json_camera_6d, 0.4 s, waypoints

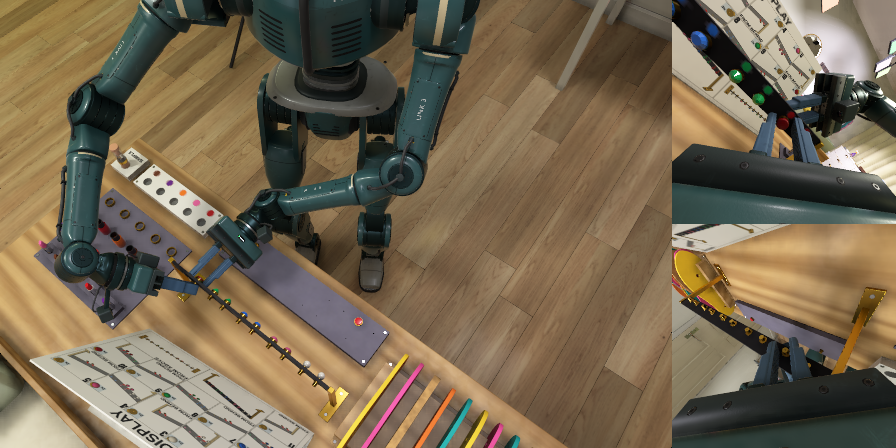R -291 126 990, 77 28 57, -57 -7 82, 16. L -270 105 1003, -62 69 -37, -65 -72 -26, 23. Base. Camera 1037, -3 -48 -88
{"right": {"position": [-0.291, 0.126, 0.990], "rotation": [-0.269, 0.957, -0.110, -0.574, -0.067, 0.816], "gripper": 0.016}, "left": {"position": [-0.270, 0.105, 1.003], "rotation": [0.446, -0.076, -0.892, -0.646, -0.717, -0.262], "gripper": 0.023}, "base": [0.000, 0.000, 0.000]}

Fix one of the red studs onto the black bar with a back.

{"right": {"position": [-0.298, 0.128, 0.985], "rotation": [-0.267, 0.958, -0.106, -0.575, -0.070, 0.815], "gripper": 0.017}, "left": {"position": [-0.260, 0.097, 1.008], "rotation": [0.444, -0.076, -0.893, -0.649, -0.714, -0.262], "gripper": 0.023}, "base": [0.000, 0.000, 0.000]}
